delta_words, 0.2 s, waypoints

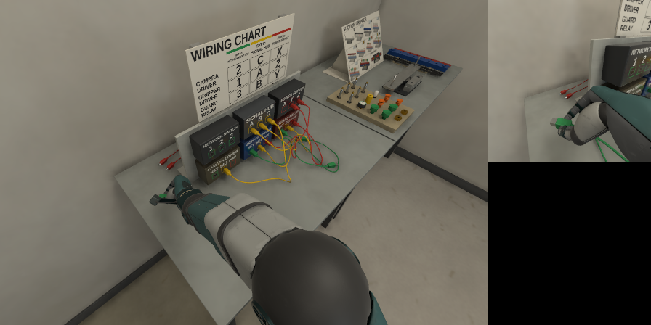R -244 604 391, -68 73 7, 10 0 100, 3, tips 15 34 124, 16 59 125, 7 44 63. Base. Head 53 49. Camera 698, 0 75 66, 100 0 0

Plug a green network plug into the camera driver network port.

R right 0 tipaway 0 close 3t504517494i503484493m500501499 B473501471
